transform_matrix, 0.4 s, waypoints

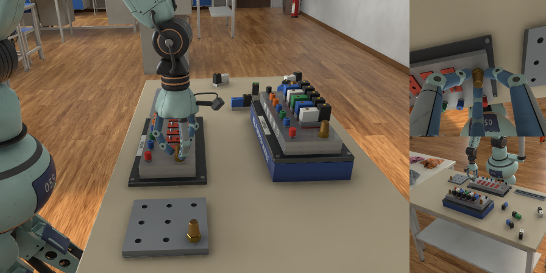R 381 -60 893, 0 0 -100, -70 -71 0, 25, tips 0 -20 147, 18 11 147, -17 10 146. Base. Camera 381 -812 1294, 7 89 -44, 100 -9 -2
matrix: 0.711 -0.703 0.000 0.381 -0.703 -0.711 -0.005 -0.060 0.003 0.003 -1.000 0.893; gripper: 0.025; thumb: 0.000 -0.020 0.147; index: 0.018 0.011 0.147; middle: -0.017 0.010 0.146
base: 0.000 0.000 0.000

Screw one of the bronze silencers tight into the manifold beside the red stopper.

matrix: 0.995 0.098 -0.005 0.381 0.098 -0.995 -0.006 -0.060 -0.006 0.005 -1.000 0.891; gripper: 0.035; thumb: 0.000 -0.026 0.146; index: 0.022 0.013 0.147; middle: -0.021 0.013 0.146
